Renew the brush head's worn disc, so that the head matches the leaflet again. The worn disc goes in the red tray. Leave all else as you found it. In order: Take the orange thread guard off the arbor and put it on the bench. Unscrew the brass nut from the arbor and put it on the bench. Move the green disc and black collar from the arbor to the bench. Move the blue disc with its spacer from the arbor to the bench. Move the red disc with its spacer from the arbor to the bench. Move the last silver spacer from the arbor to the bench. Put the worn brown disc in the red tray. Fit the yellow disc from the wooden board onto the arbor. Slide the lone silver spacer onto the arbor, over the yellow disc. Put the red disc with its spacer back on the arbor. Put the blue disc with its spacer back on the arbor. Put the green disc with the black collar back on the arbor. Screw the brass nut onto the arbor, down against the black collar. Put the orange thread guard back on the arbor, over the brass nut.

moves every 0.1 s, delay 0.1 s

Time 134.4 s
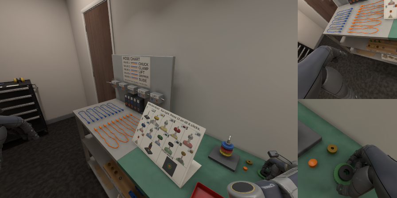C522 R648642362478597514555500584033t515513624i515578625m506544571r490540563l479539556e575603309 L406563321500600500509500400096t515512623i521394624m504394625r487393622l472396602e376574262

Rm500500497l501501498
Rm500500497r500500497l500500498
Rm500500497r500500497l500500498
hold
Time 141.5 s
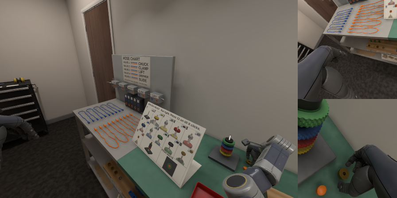C522 R642641380500600500536500593025t515519624i515574626m506543575r490540566l479539559e573599311 L406563321500600500509500400096t515512623i521394624m504394625r487393622l472396602e376573262

Rt500506499i500493499m500500499r500500499l500500499
Rt500502500i500497500m500500501r500500501l500500501
Rt500510500i500496500
Ri500497501
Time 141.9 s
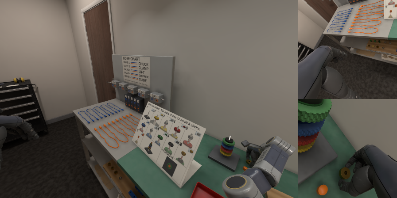C522 R642641380500600500536500593017t515524624i515568625m506543573r490540565l479539559e573600311 L406563321500600500509500400096t515512623i521394624m504394625r487393622l472396602e376573262

Rt500503500i500496500
hold
Rt500505498i501491497m500500498r500500498l501500498
Rt501512497i502487496m500500497r500500497
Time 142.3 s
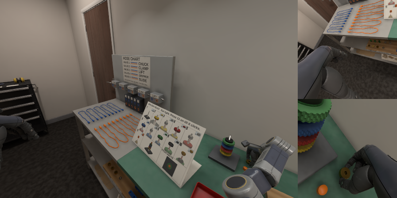C522 R642641380500600500536500593013t515527624i515567626m506543574r490540566l478539560e573600311 L406563321500600500509500400096t515512623i521394624m504394625r487393622l472396602e376573262

Rt501513496m500500497r500500497l501500497
Rt502514497i502488497m500500497r500500497
Rm500500497r500500497l501500498
Rm500500497r500500497l500500498
